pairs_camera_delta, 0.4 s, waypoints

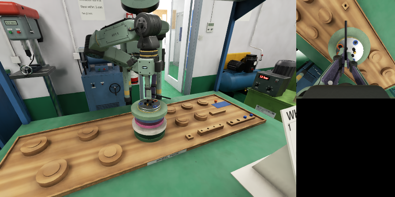R 6 -15 540, 2 89 45, -34 43 -84, 4. Base. Camera 418, -1 -89 -45

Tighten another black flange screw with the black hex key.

position x=-6 y=+5 z=-3 rotation rx=+1.2 ry=+48.4 rz=+25.2 grip=-4 | base forward=+0 left=+0 turn_left=+0.0
